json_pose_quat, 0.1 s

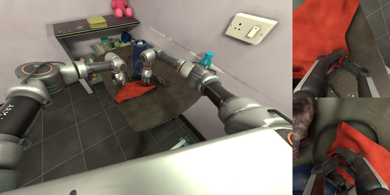R 686 -147 21, 1 0 -100, -79 62 -1, 0, tips 0 -7 144, 23 -5 144, 0 9 149, -23 -3 144. L 693 67 21, 1 0 -100, 29 96 0, 0, tips 0 6 144, 23 4 144, 0 -9 149, -23 6 144. Base. Head -12 53. Camera 121 -16 596, 58 -13 -80, -21 -98 0
{"right": {"position": [0.686, -0.147, 0.021], "rotation": [0.006, -0.438, 0.899, -0.001], "gripper": 0.000, "thumb": [0.000, -0.007, 0.144], "index": [0.023, -0.005, 0.144], "middle": [0.000, 0.009, 0.149], "ring": [-0.023, -0.003, 0.144]}, "left": {"position": [0.693, 0.067, 0.021], "rotation": [0.004, 0.146, 0.989, -0.001], "gripper": 0.000, "thumb": [0.000, 0.006, 0.144], "index": [0.023, 0.004, 0.144], "middle": [0.000, -0.009, 0.149], "ring": [-0.023, 0.006, 0.144]}, "base": [0.000, 0.000, 0.000], "head": [-0.216, 0.933]}

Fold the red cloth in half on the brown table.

{"right": {"position": [0.687, -0.147, 0.020], "rotation": [0.005, -0.438, 0.899, -0.001], "thumb": [0.000, 0.003, 0.139], "middle": [0.000, -0.004, 0.144]}, "left": {"position": [0.682, 0.078, 0.018], "rotation": [0.002, 0.163, 0.987, -0.001], "thumb": [0.000, -0.004, 0.139], "middle": [0.000, 0.004, 0.144]}}
